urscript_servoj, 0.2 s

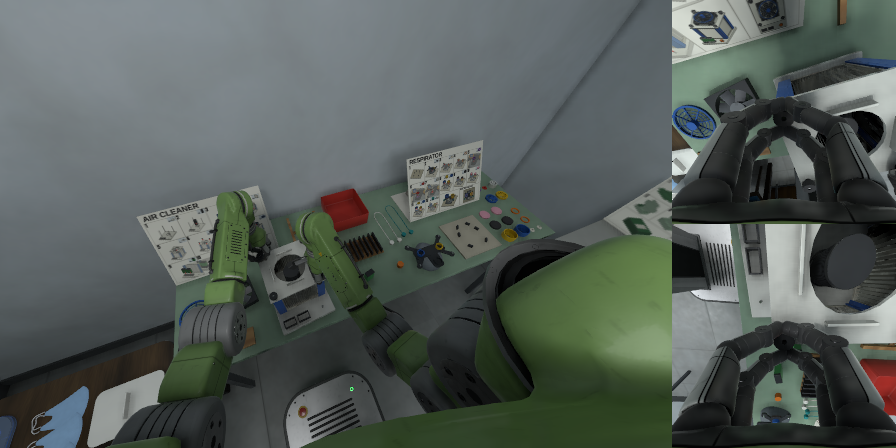R joints -15 -8 34 89 115 154 124, 448 -99 177, 0 0 -100, 99 10 0, 0, tips 18 -7 145, 18 4 145, -18 8 147, -18 -3 144. L joints -13 20 36 45 136 125 -134, 592 76 176, 0 0 -100, -23 -97 1, 0, tips 19 4 145, 18 -3 144, -18 -4 145, -18 5 146. Torso joints 845. Base. Head -21 52. Camera 105 -26 885, 58 -22 -79, -35 -94 0
servoj([-0.2610, -0.1317, 0.6007, 1.5458, 2.0010, 2.6943, 2.1600]) # right
rq_move(255) # right
set_thumb([0.018, -0.007, 0.145]) # right
set_index([0.018, 0.004, 0.145]) # right
set_middle([-0.018, 0.008, 0.147]) # right
set_ring([-0.018, -0.003, 0.144]) # right
servoj([-0.2326, 0.3490, 0.6287, 0.7771, 2.3787, 2.1844, -2.3347]) # left
rq_move(255) # left
set_thumb([0.019, 0.004, 0.145]) # left
set_index([0.018, -0.003, 0.144]) # left
set_middle([-0.018, -0.004, 0.145]) # left
set_ring([-0.018, 0.005, 0.146]) # left
set_torso([0.845])
set_base([0.000, 0.000, 0.0000])
set_head([-0.3596, 0.9013])

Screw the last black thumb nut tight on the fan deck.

servoj([-0.2583, -0.1908, 0.7206, 1.4673, 2.0356, 2.6543, 1.6681]) # right
rq_move(217) # right
set_thumb([0.018, -0.017, 0.146]) # right
set_index([0.018, 0.018, 0.147]) # right
set_middle([-0.018, 0.019, 0.146]) # right
set_ring([-0.018, -0.018, 0.146]) # right
servoj([-0.2331, 0.3648, 0.5790, 0.8388, 2.3531, 2.2264, -1.8451]) # left
rq_move(216) # left
set_thumb([0.019, 0.018, 0.146]) # left
set_index([0.018, -0.018, 0.146]) # left
set_middle([-0.018, -0.018, 0.146]) # left
set_ring([-0.018, 0.018, 0.147]) # left
set_base([0.000, 0.000, 0.0001])
set_head([-0.3586, 0.9013])
